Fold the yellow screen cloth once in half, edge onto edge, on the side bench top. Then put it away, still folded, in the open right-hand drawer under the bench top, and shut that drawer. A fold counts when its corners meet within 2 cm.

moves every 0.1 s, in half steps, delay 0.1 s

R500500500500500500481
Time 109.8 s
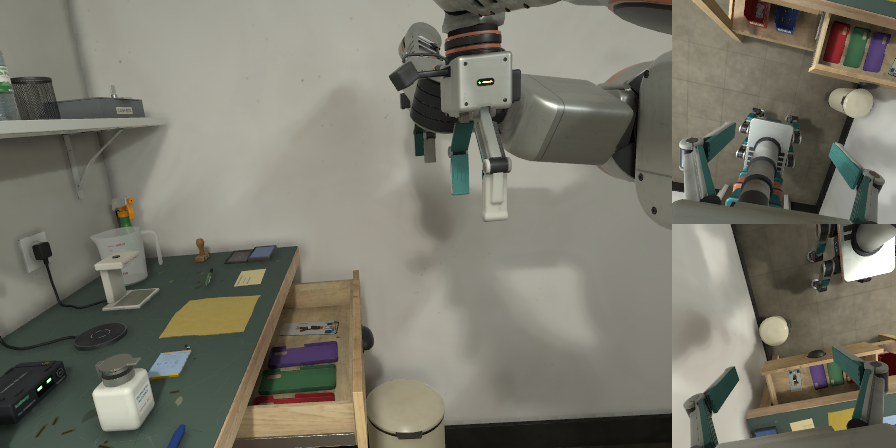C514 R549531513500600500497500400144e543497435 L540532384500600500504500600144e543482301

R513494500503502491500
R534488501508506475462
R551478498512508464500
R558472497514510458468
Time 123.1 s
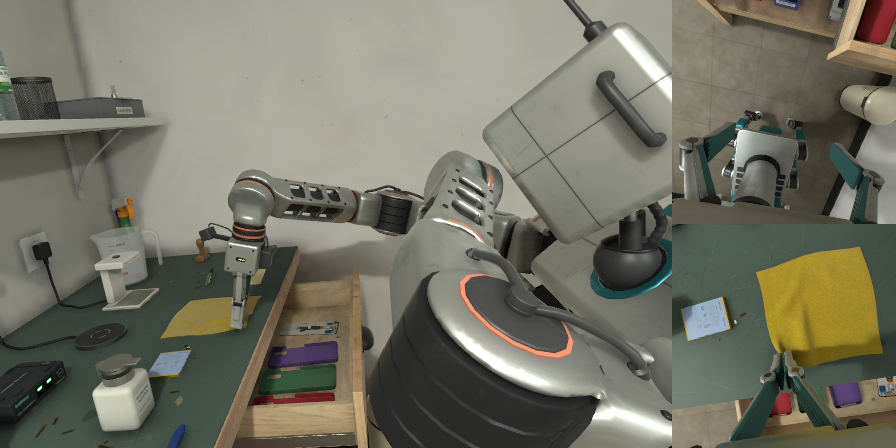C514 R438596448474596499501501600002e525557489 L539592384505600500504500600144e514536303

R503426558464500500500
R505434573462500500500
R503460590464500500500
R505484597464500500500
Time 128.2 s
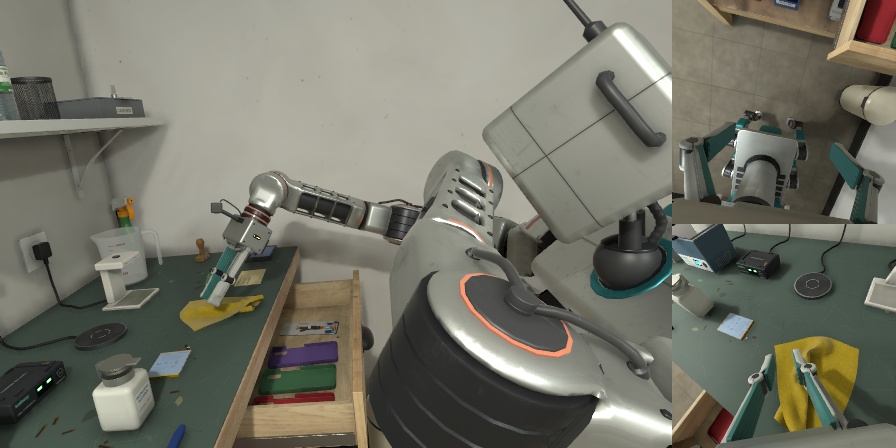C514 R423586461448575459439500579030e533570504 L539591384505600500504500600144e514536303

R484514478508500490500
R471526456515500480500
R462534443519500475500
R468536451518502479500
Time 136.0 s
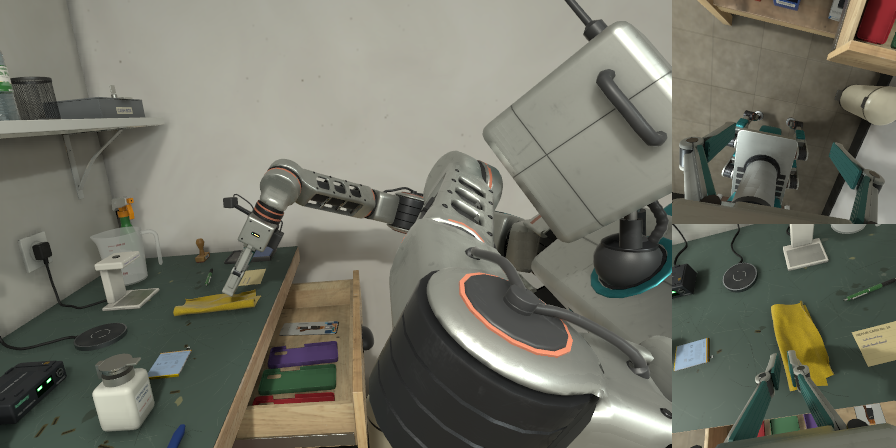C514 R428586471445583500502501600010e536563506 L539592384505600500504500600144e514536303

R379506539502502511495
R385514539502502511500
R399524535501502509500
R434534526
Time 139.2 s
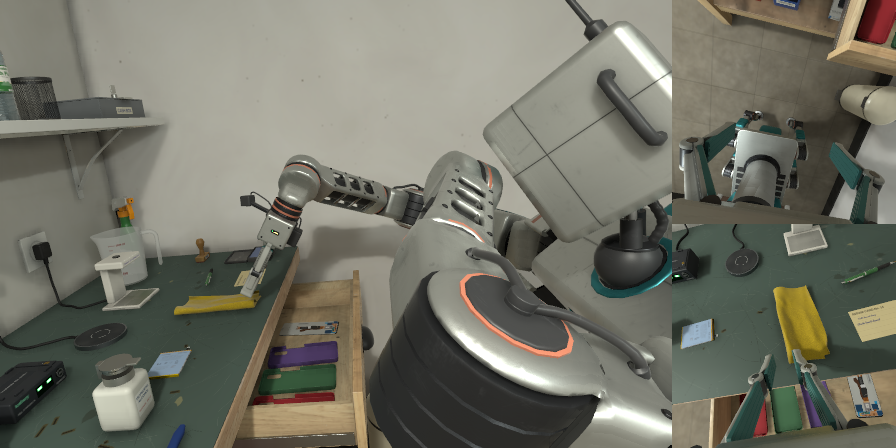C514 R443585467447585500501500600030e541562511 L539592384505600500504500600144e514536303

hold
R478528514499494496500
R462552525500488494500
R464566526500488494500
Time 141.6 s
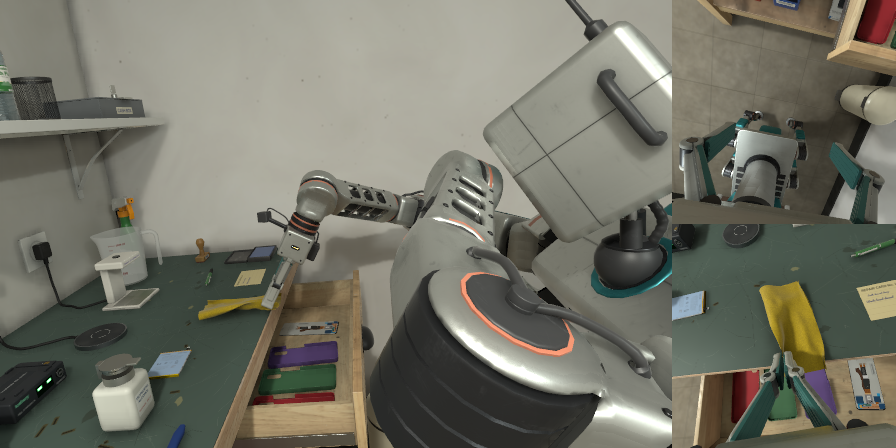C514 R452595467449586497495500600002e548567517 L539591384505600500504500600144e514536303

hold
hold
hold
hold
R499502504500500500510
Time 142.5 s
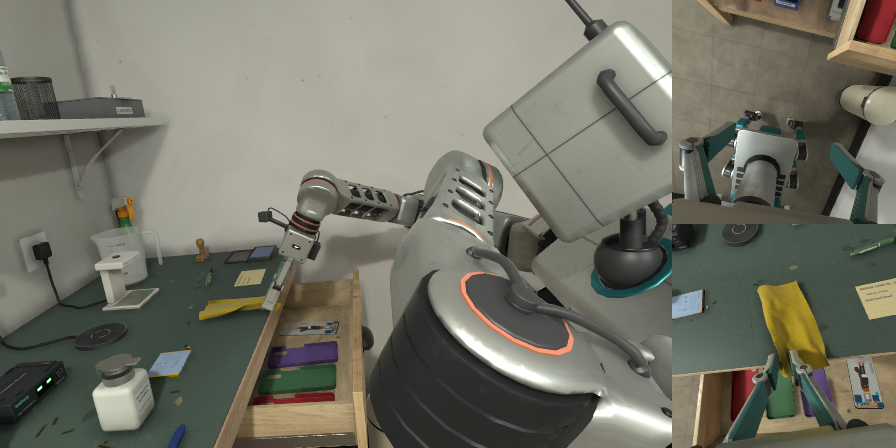C514 R452595468450586497495501600024e548567517 L539591384505600500504500600144e515536303

R524472491501500504509
R532464492500500513500
R536464500499498523509
R537470508499496529500
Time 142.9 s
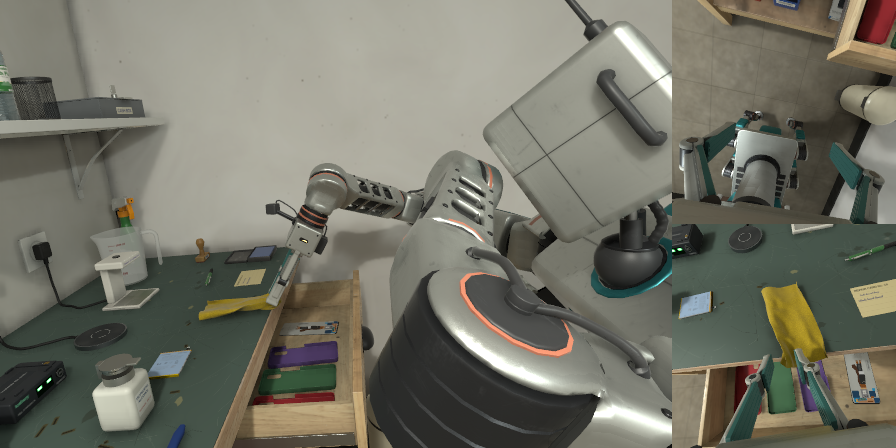C514 R456590467446584497495500600041e551566519 L539591384505600500504500600144e515536303

R536474512499496529500
R525482506497498520500
hold
R502498501499500502500
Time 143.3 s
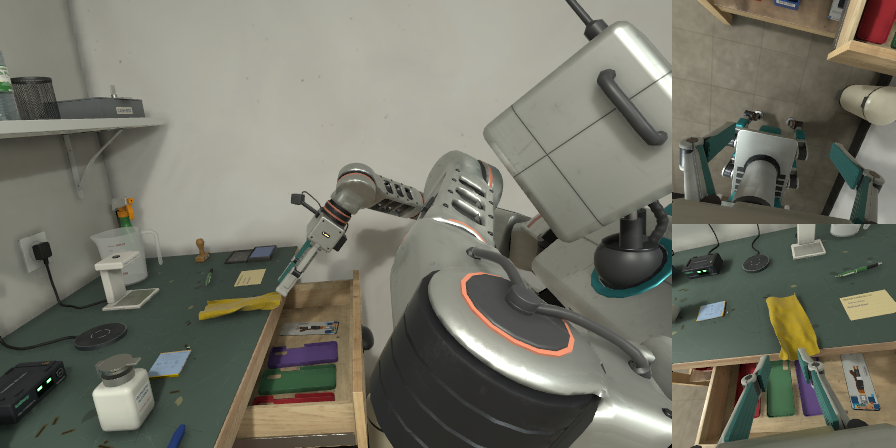C514 R462586469433574495493500600046e561570526 L539591384505600500503500600144e514536303

hold
hold
R499506508495498513500
R501512517489494526500
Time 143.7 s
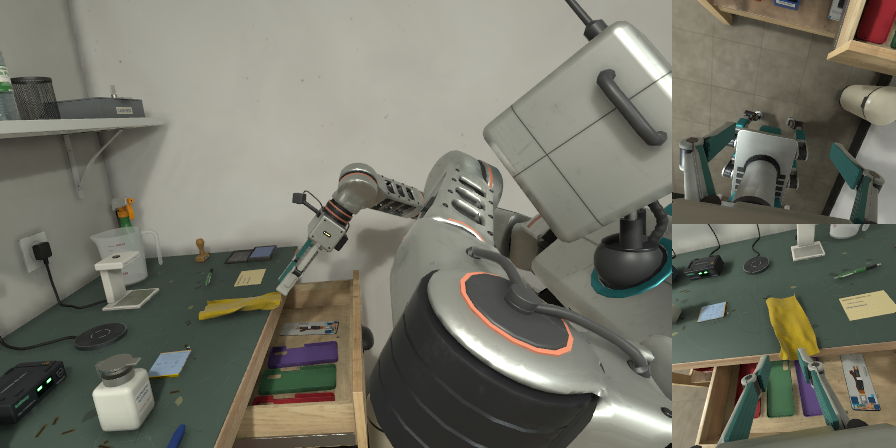C514 R462585469433574495493500600046e562570526 L539591384505600500504500600144e515536303

R502518526487494533500
R504514527485494537500
R503514522485494537500
R503512522492488537500
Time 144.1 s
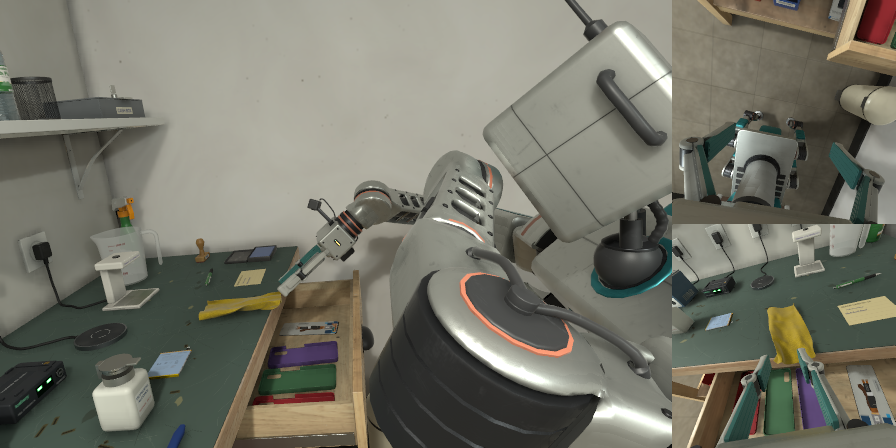C514 R462588473420558487489506599046e575575531 L539591384505600500504500600144e514536303

R504508514528472531500
R502504507569456526500
R500500500598446523500
R499502502607442522500
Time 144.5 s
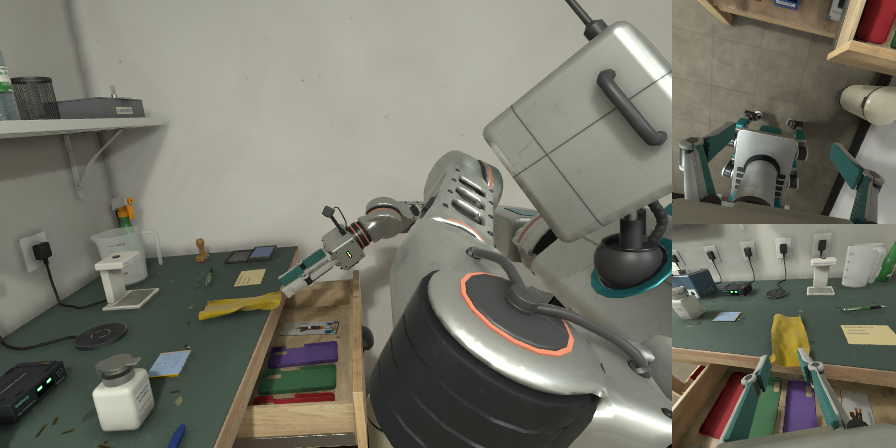C514 R462590475413546482471481594046e587576534 L539591384505600500504500600144e514536303

R499500502609442522500
R500500500611442523500
R501500498611442523500
R500502500605446521500
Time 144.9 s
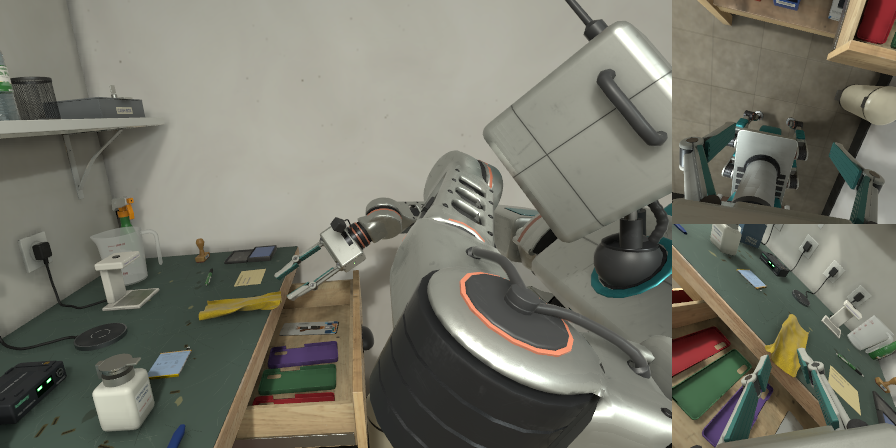C514 R462590475413546482451426546046e588576534 L539592384505600500504500600144e515536303

R500518500573462514500
R500534500
R500548500510494501500
R500548500
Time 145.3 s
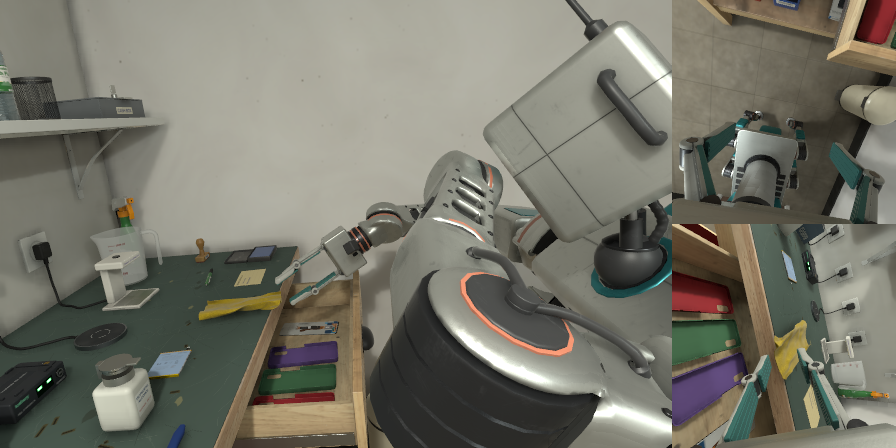C514 R462594475413546482453412502046e588576534 L539592384505600500504500600144e515536303

R500532500
hold
R500504500
hold
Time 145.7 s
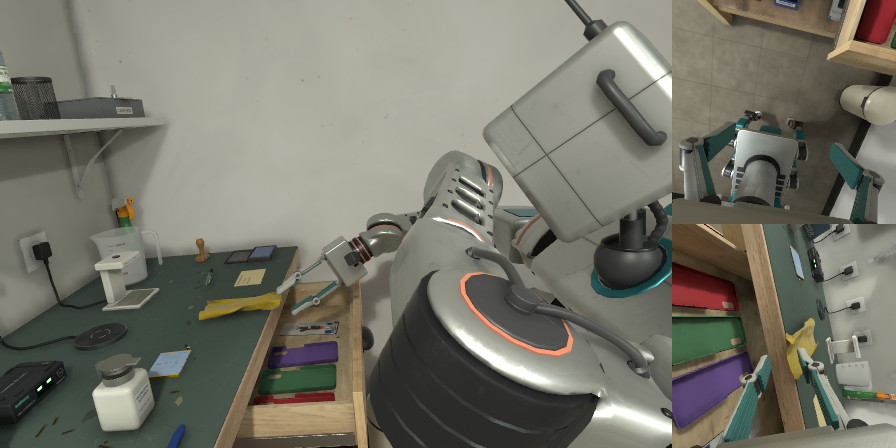C514 R462599475413546482453412502046e589577534 L539591384505600500504500600144e514536303

hold
R491500463e470500496
R483498431500500500497
R477500431
R477506461500500500490
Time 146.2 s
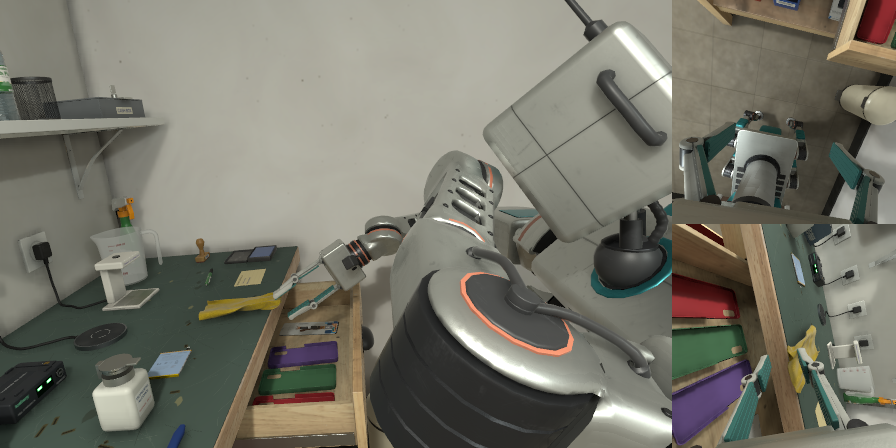C514 R460599468413546481453412502046e584578534 L539592384505600500504500600144e514536303

R484510490
R490512499500500500490
R492510499
R494506500500500500489
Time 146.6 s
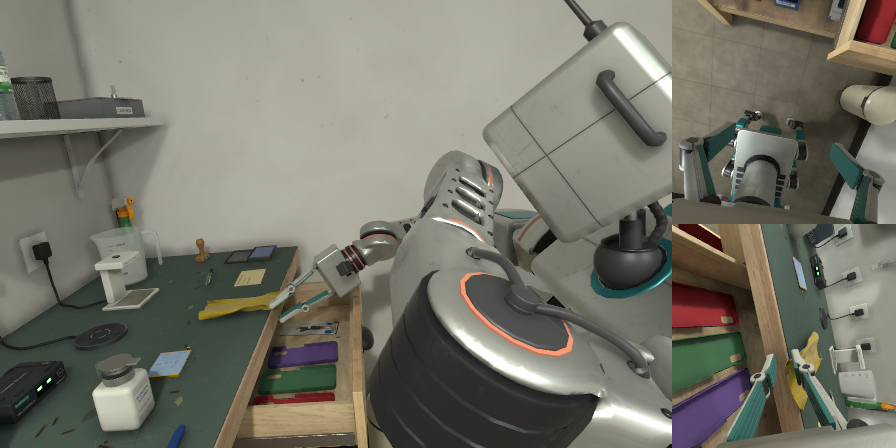C514 R458600465413546482453412502026e578579532 L539591384505600500504500600144e514536303

R494498500
R494498500501500498492
R491494501
R493492502
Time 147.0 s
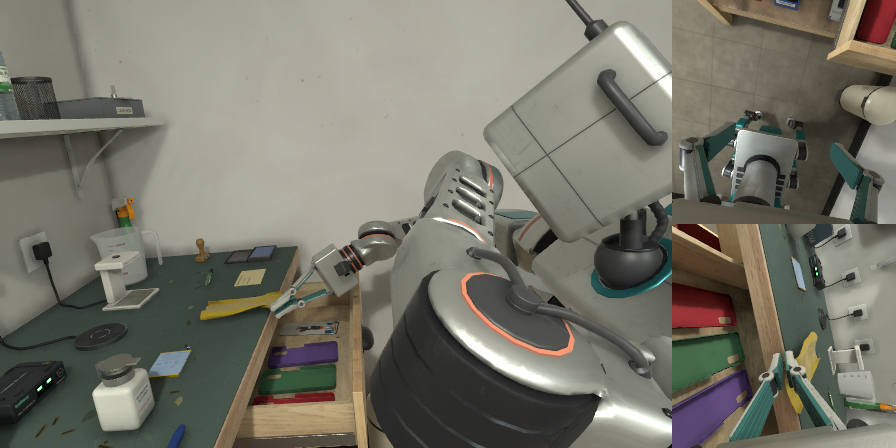C514 R457599465413546482453412502006e577579532 L539592384505600500504500600144e514536303

R491492501498500499495
R494492500
hold
R498502499500500500500
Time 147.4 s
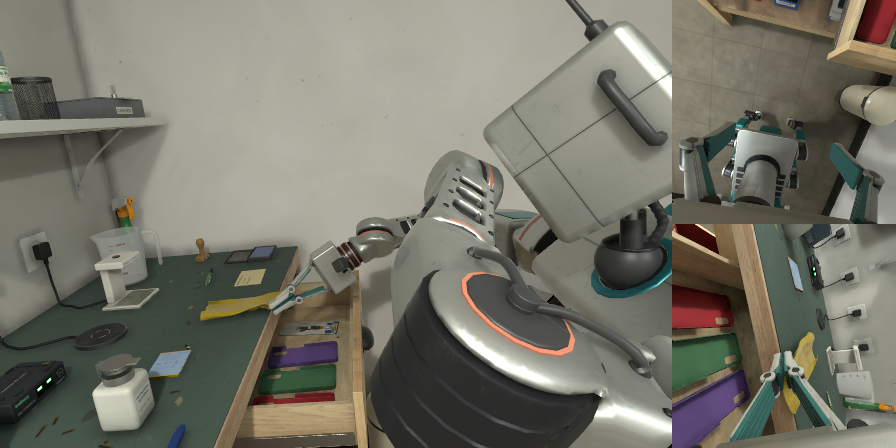C514 R456598465413546482453412502002e576579532 L539591384505600500504500600144e514536303

R503502499
R509502499
R514502496
R518502496
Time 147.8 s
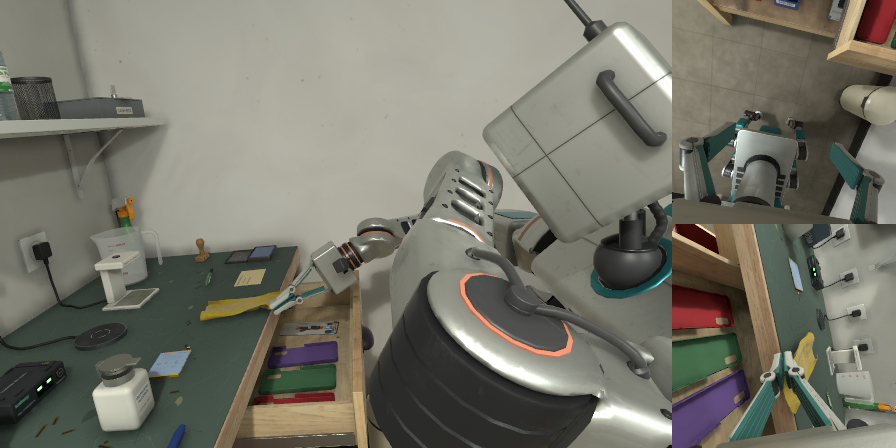C514 R456598465413545482454411502002e577579532 L539592384505600500504500600144e514536303

R521502494
R519500494
R512498496
hold
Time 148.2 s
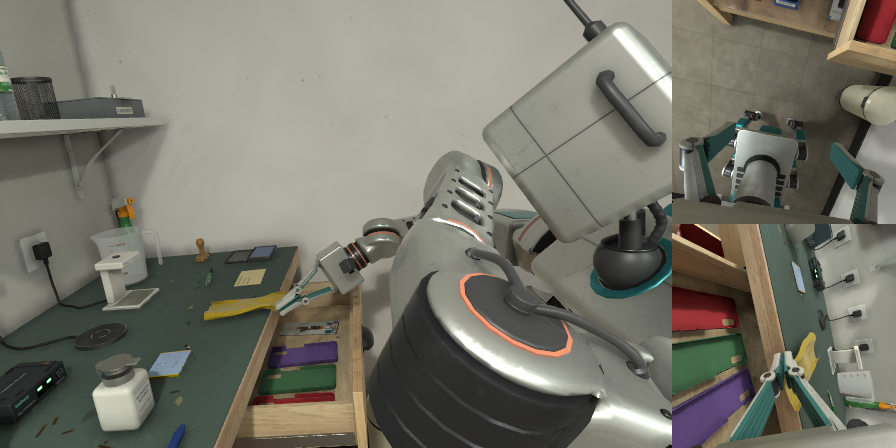C514 R460598464413546482453412502002e579579532 L539592384505600500504500600144e514536303

hold
hold
R500500500500500500512
hold
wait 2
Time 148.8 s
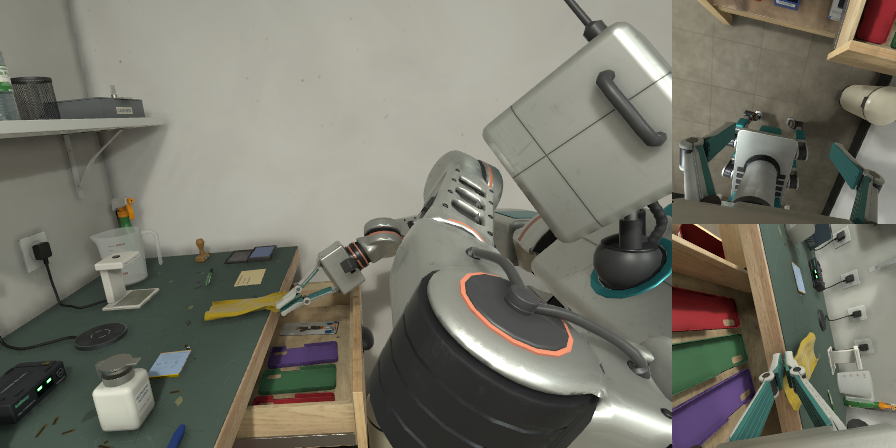C514 R460598464413546482453412502012e579579532 L539591384505600500504500600144e514536303

R500500500500500500516
hold
hold
hold
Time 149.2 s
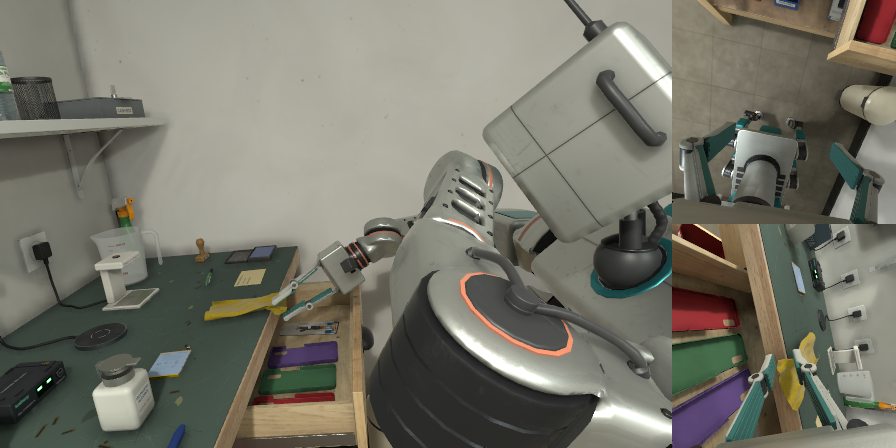C514 R460598464413546482453412502030e579579532 L539591384505600500504500600144e514536303

R498502512500500500520
R493502533
R486504554
R477506562
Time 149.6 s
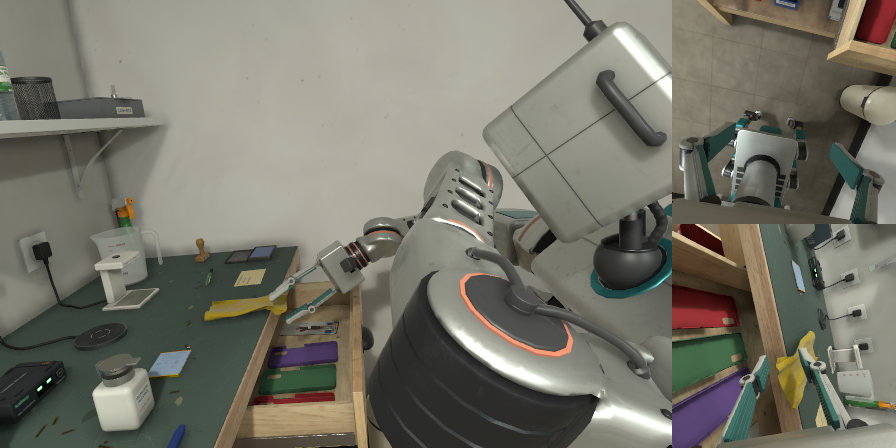C514 R460598466413546482453412502050e580578533 L539592384505600500504500600144e514536303

R479508550
R486506529
hold
R499500502
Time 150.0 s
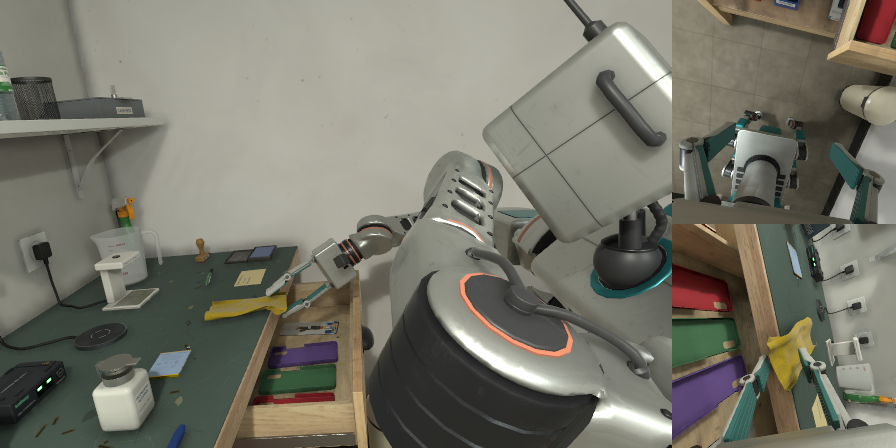C514 R456599475413546481453412502050e583578533 L539592384505600500504500600144e514536303

hold
hold
R500512500
R500524500
R500530500
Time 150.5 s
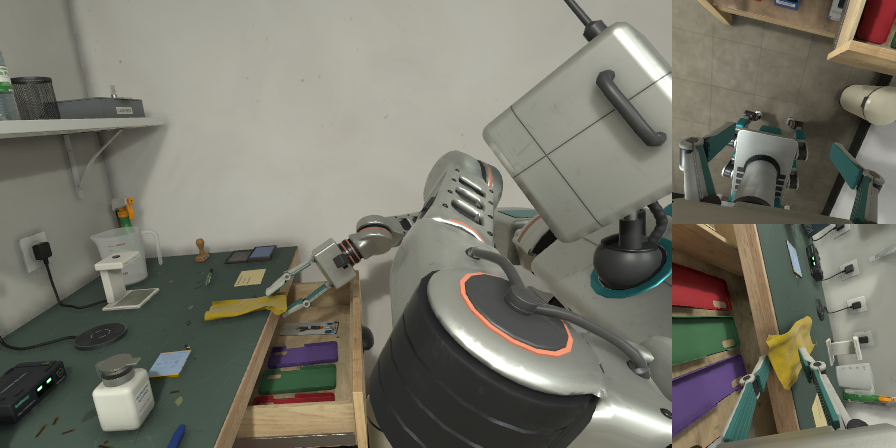C514 R456599475413546482453412502050e583578533 L539591384505600500504500600144e514536303

R500524500
R499514496
R498506493
R496504486
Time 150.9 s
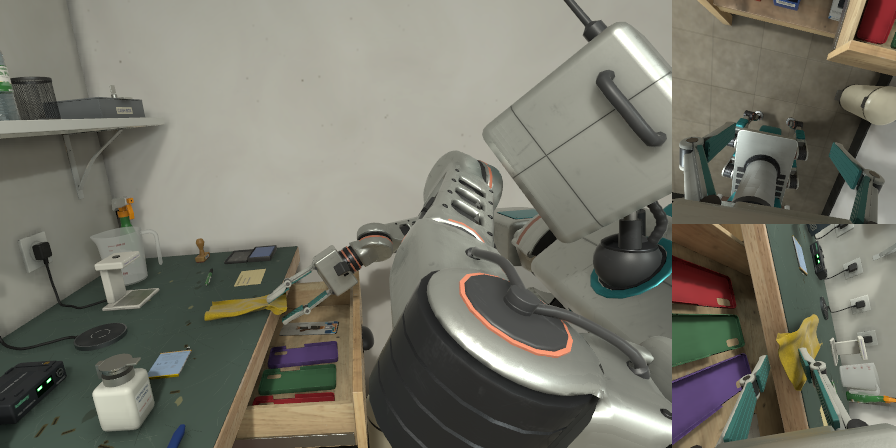C514 R456604475413545482454411502050e584579533 L539591384505600500504500600144e514536303

R494504479
R496504475
R496504475
R496504482
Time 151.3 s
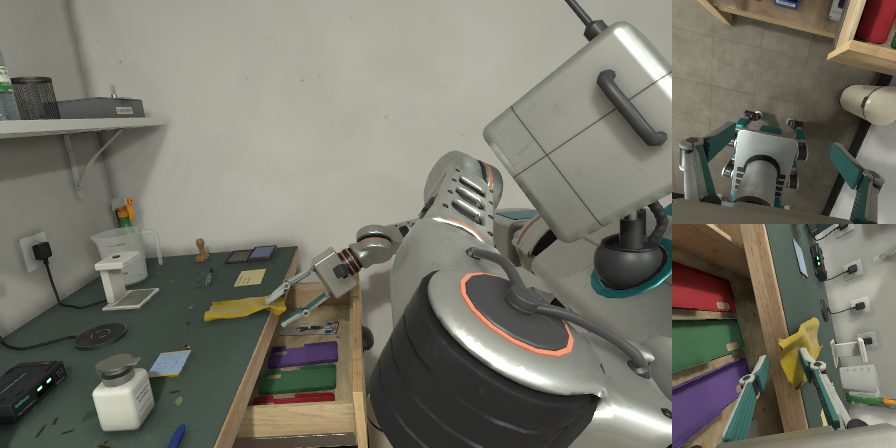C514 R455604472413545482454411502050e581580533 L539592384505600500504500600144e514536303

R496502486
R498492493
R503480497
R515470507
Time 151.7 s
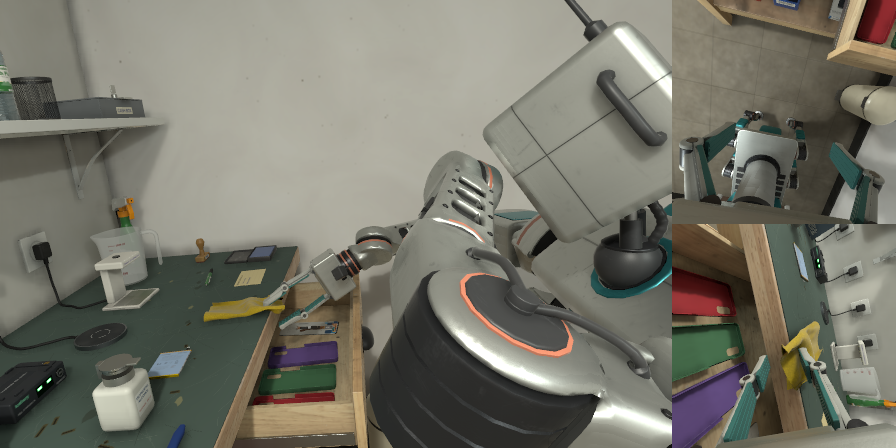C514 R455604470413545482454411502050e579580532 L539592384505600500504500600144e514536303

R528466516
R530476519
R521488513
hold
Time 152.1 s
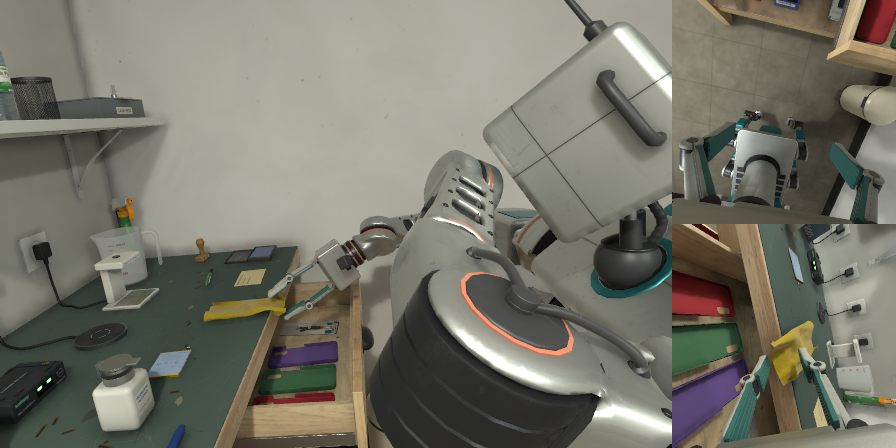C514 R459598472413546482453412502050e583578533 L539591384505600500504500600144e514536303

hold
hold
hold
R491516508
R483530511
